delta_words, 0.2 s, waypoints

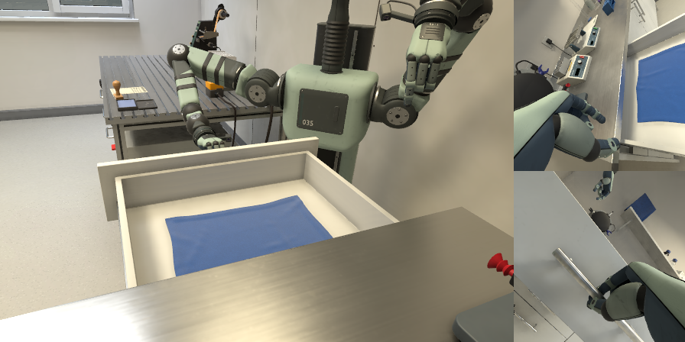R -74 424 830, 28 72 -64, 27 -69 -67, 0, tips 11 37 103, 14 43 104, 6 37 53, -9 36 47. L 260 147 581, 0 100 0, 38 0 92, 16, tips 13 -19 105, 13 -59 105, 5 -37 63, -9 -34 56. Camera 1221, 2 45 89, 100 -4 0

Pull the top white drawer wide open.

R right 3 up 4 away 2 tipaway 0 open 1t507532478i507470479m500500501r500500501 L right 1 away 2 tipaway 0t500500500i500500500m500500500r500500500
